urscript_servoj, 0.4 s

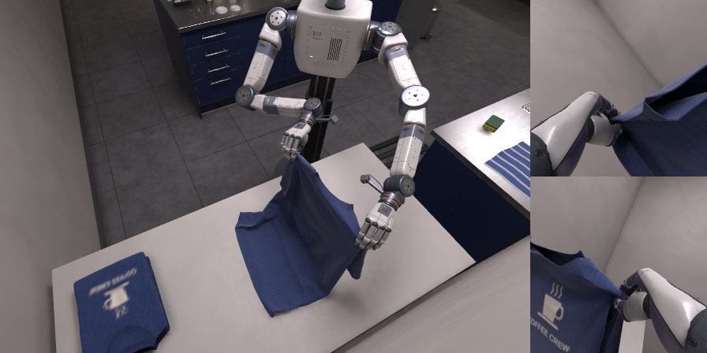R joints 46 14 -69 105 -31 -93 89, 609 -12 353, 71 0 -71, 66 -35 66, 0, tips 16 51 119, 19 61 126, 3 56 125, -12 52 122, -27 55 109. L joints 81 25 -108 32 48 18 53, 879 254 354, 66 -25 -71, -66 25 -71, 0, tips 14 -49 120, 19 -58 126, 4 -59 125, -12 -52 122, -27 -54 109. Torso joints 869. Base. Camera 1298 75 1183, -56 -17 -81, -28 96 0
servoj([0.8009, 0.2447, -1.2047, 1.8412, -0.5447, -1.6167, 1.5469]) # right
rq_move(255) # right
set_thumb([0.016, 0.051, 0.119]) # right
set_index([0.019, 0.061, 0.126]) # right
set_middle([0.003, 0.056, 0.125]) # right
set_ring([-0.012, 0.052, 0.122]) # right
set_little([-0.027, 0.055, 0.109]) # right
servoj([1.4122, 0.4447, -1.8780, 0.5640, 0.8332, 0.3095, 0.9235]) # left
rq_move(255) # left
set_thumb([0.014, -0.049, 0.120]) # left
set_index([0.019, -0.058, 0.126]) # left
set_middle([0.004, -0.059, 0.125]) # left
set_ring([-0.012, -0.052, 0.122]) # left
set_little([-0.027, -0.054, 0.109]) # left
set_torso([0.869])
set_base([0.000, 0.000, 0.0000])

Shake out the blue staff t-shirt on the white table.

servoj([0.8136, 0.2522, -1.2139, 1.8430, -0.5332, -1.6208, 1.5553]) # right
set_thumb([0.019, 0.072, 0.106]) # right
set_index([0.020, 0.039, 0.116]) # right
set_middle([0.004, 0.048, 0.121]) # right
servoj([1.4123, 0.4370, -1.8809, 0.5548, 0.8320, 0.3109, 0.9280]) # left
set_thumb([0.019, -0.071, 0.107]) # left
set_index([0.019, -0.037, 0.116]) # left
set_middle([0.005, -0.049, 0.120]) # left
set_ring([-0.012, -0.053, 0.122]) # left
set_little([-0.027, -0.055, 0.109]) # left
set_base([-0.001, 0.001, -0.0006])
